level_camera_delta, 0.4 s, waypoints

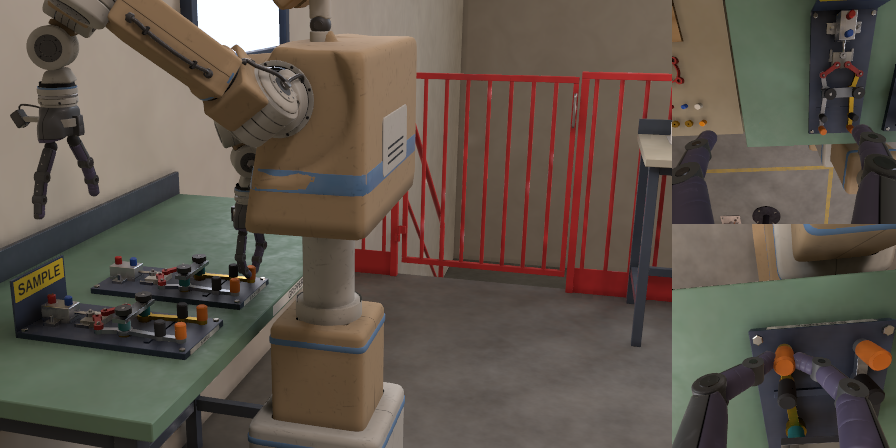R -179 569 1663, 0 100 0, -40 0 -92, 12, tips 0 -14 145, 0 15 146. L -424 320 1280, 0 100 0, 28 0 96, 126, tips 0 75 146, 0 -74 147. Base. Camera 1472, 0 27 96, 100 0 0

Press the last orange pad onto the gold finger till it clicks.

R500498501500500500506t500496500i500504500 L500500500500500500500 B500500500
